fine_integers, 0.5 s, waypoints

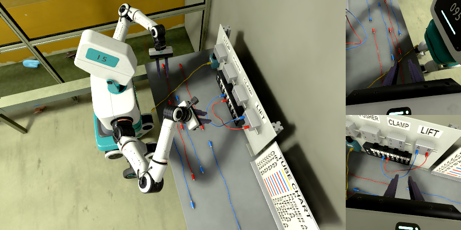R 466 -273 1100, 66 11 -75, 16 -99 0, 34. L 327 96 1007, -7 -50 -86, -99 12 1, 34. Base. Camera 226 -708 2109, 8 44 -90, 97 -24 -3
46574,-27291,110023,-28714,-2279,-10956,3373,32727,9568,100714,17931,-20244,4771,3400,0,0,0

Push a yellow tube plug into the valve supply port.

46446,-27871,110125,-28778,-2257,-10943,3373,27609,2862,97236,11552,-24718,2594,3400,9,5,1
